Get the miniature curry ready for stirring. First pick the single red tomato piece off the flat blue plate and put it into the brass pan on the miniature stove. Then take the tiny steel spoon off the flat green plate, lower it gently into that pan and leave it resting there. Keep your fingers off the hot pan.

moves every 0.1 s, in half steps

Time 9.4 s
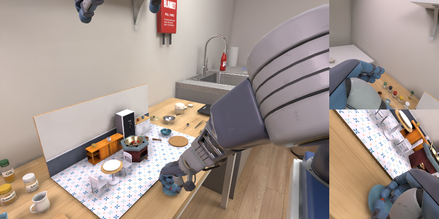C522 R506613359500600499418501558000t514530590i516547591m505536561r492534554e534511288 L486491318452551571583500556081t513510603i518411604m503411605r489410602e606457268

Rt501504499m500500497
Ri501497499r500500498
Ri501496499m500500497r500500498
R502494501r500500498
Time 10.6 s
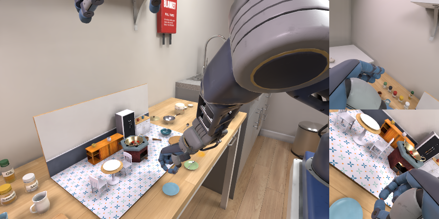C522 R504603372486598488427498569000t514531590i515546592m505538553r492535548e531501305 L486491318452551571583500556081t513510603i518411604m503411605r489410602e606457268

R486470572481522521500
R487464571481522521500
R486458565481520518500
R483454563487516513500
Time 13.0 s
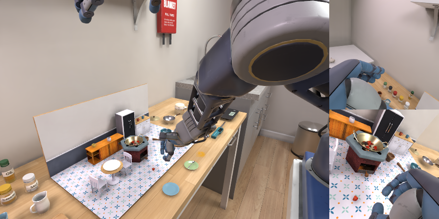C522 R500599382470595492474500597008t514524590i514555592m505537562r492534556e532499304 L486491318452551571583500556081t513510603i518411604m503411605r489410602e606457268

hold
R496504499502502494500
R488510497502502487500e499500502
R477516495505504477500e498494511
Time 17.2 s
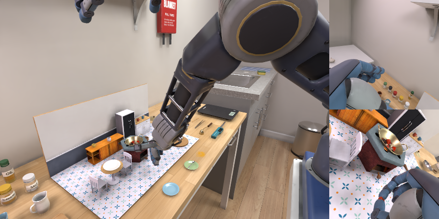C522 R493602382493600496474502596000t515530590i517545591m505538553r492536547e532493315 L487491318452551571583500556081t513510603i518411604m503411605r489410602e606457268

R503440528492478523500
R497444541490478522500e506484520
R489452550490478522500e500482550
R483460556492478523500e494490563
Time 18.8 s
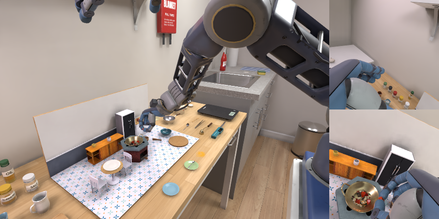C522 R480584402465591476443500582000t515530590i517545591m505538553r492536547e532490334 L487491318452551571583500556081t513510603i518411604m503411605r489410602e606457268

R448510488501500498500
R453518488501500498500
R469530492
R486538496
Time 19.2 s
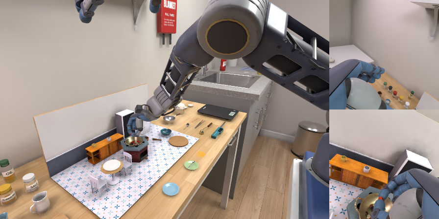C522 R470589399467591477443500582000t515530590i517545591m505538553r492536547e528495333 L487491318452551571583500556081t513510603i518411604m503411605r489410602e606457268

R498532499
R501518498
R501506498
hold
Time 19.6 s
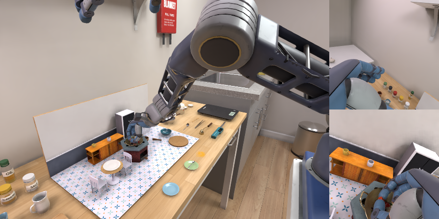C522 R470594399466591477443500582000t515530590i517545591m505538553r492536547e526500333 L487491318452551571583500556081t513510603i518411604m503411605r489410602e606457268

hold
Rt500503499i500497499
Rt500501500i500499500
Rt500499500i500501500
Rt500497500i500503500
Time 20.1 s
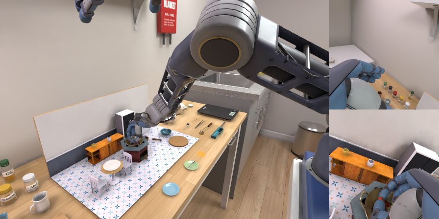C522 R470594399466591477443500582000t515529590i516545591m505538553r492536547e526500333 L487491318452551571583500556081t513510603i518411604m503411605r489410602e606457268

hold
hold
Rt500501500i499503500m500499503r500499503
Rt500501500i499503500m500500505r500499504
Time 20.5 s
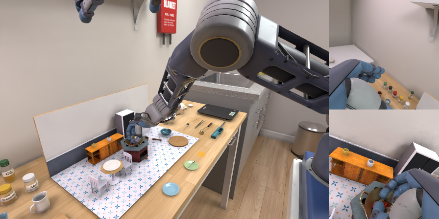C522 R470594399466591477443500582003t515527590i516548591m505538554r492535548e526500333 L487491318452551571583500556081t513510603i518411604m503411605r489410602e606457268

Rm500500505r500498505
R503490499i499502501m500500505r500499505
R503478499m500499504
R507460500m500500502
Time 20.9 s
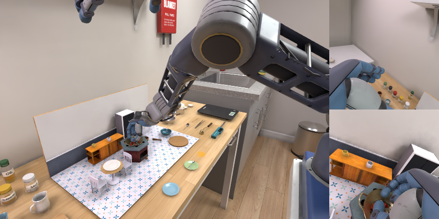C522 R470592399466591477443500582003t515528590i515551592m505537560r492534554e527498333 L487491318452551571583500556081t513510603i518411604m503411605r489410602e606457268

R517448499m500500502r500500501
R547456497
R573474498r500500501
R578486498499500502500
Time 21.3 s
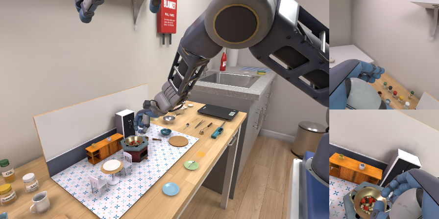C522 R479583399466591477443499582003t515528590i515551592m505537562r492534555e532489332 L487491318452551571583500556081t513510603i518411604m503411605r489410602e606457268

R568492499
R547496497
R528498497498500499500
R514498500
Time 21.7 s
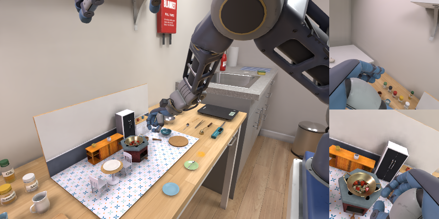C522 R490582399466591476443500582003t515528590i515551592m505537562r492534556e534486332 L486491318452551571583500556081t513510603i518411604m503411605r489410602e606457268

hold
hold
hold
R511498498500498500500
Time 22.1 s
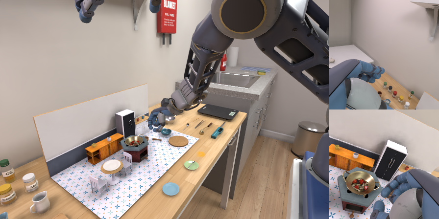C522 R491582399466591476443500582003t515528590i515551592m505537562r492534556e534486332 L487491318452551571583500556081t513510603i518411604m503411605r489410602e606457268

R527500496500494500500
R550504497503488499500
R570510496503484499500
R587518495501480498500
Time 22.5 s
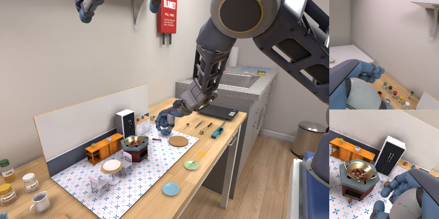C522 R501584399468591475436499577003t515528590i515551592m505537562r492534556e535486334 L487491318452551571583500556081t513510603i518411604m503411605r489410602e606457268

R595528493502476497500
R595538493502474497500
R591546495501474498500
R580546495501478498500
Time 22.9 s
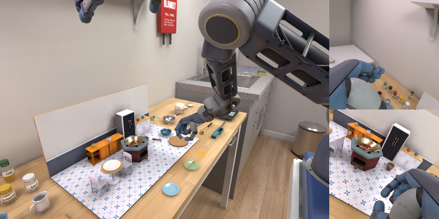C522 R521592397475592471423500563003t515528590i515551592m505537562r492534556e532492346 L486491318452551571583500556081t513510603i518411604m503411605r489410602e606457268

R565542495501482498500
R545532496501486498500
R527518499501492498500
R513508499500496500500
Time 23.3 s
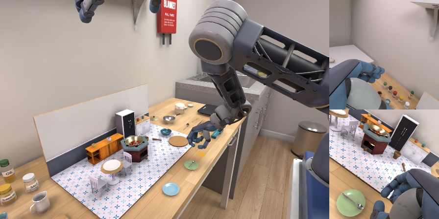C522 R532599397480593469416500555003t515528590i515551592m505537562r492534556e529500355 L487491318452551571583500556081t513510603i518411604m503411605r489410602e606457268

R504502498
R501498498
hold
R501498498
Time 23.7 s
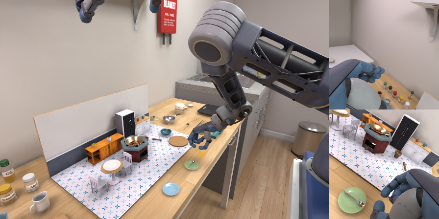C522 R532600397480593469416500554003t515528590i515551592m505537562r492534556e529500356 L487491318452551571583500556081t513510603i518411604m503411605r489410602e606457268

R497502493504500498500
R492504487510500495500
R485508478520502492500
R481512471527502489500e477512411
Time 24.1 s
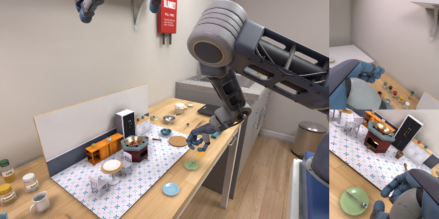C522 R530601394483596477416498555003t515528590i515551592m505537562r492534556e527500348 L487491318452551571583500556081t513510603i518411604m503411605r489410602e606457268

R479516467529500485500
R480518468529502485500
R481522471525502488500
R485528476521500490500
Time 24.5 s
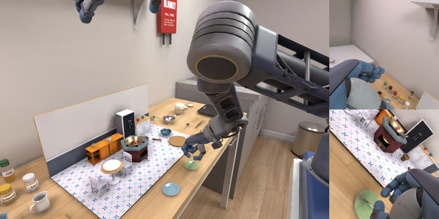C522 R526606388493600497417496555003t515528590i515551592m505537562r492534556e524505326 L487491318452551571583500556081t513510603i518411604m503411605r489410602e606457268

R491528485513500494500
R498524492
R501518498
R501512498 L503498499
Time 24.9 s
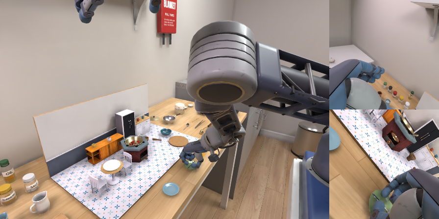C522 R525612386496600503416495555003t515528590i515551592m505537562r492534556e522512320 L486491318452551571583500556081t513510603i518411604m503411605r489410602e606457268

R501506498
hold
Rt500500501
hold
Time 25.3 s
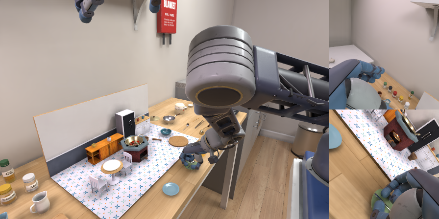C522 R525613386496600503416495555003t515528590i515551592m505537562r492534556e522513320 L486491318452551571583500556081t513510603i518411604m503411605r489410602e606457268

Rt500504501i501495500
hold
Rt500504500i501495500
Rt500504500i501495500
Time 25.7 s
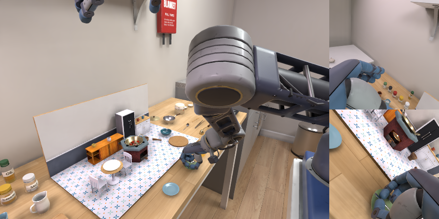C522 R525613386496600503416495555000t515532591i516547592m505537562r492534556e522513320 L486491318452551571583500556081t513510603i518411604m503411605r489410602e606457268

Ri500495500
Rt500501500i500499500
Rt500501498i500498498r500500499
Rt501503497i501497497m500500497r500500497
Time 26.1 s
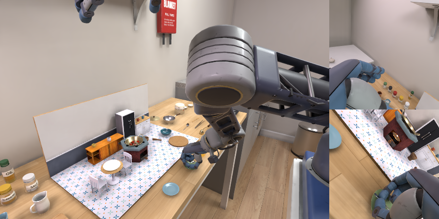C522 R525612386496600503416495555000t515533591i516544592m505537562r492534555e522513320 L486491318452551571583500556081t513510603i518411604m503411605r489410602e606457268

hold
Rt500503499i500497499
Rm500500497r500500498
R503498499r500500498
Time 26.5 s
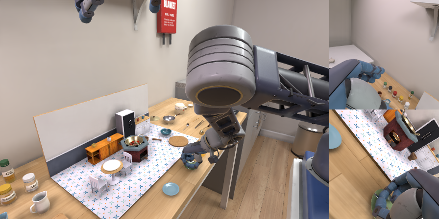C522 R525612386496600503416495555000t515534590i516543591m506537559r492534552e522513320 L486491318452551571583500556081t513510603i518411604m503411605r489410602e606457268

R503492499m500500497r500500498
R503484499m500500497r500500498
R500472500
R496458502499500502500
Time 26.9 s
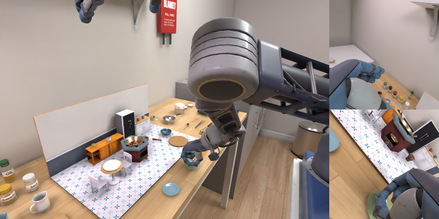C522 R525609386496600503416495555000t515534590i516543591m506537555r492534550e523510320 L486491318452551571583500556081t513510603i518411604m503411605r489410602e606457268

R482442510492504505500t501503499i501496498r500501499
R466430519486510510500
R450430529482512512500
R437438538482512512500t500504498r500501499
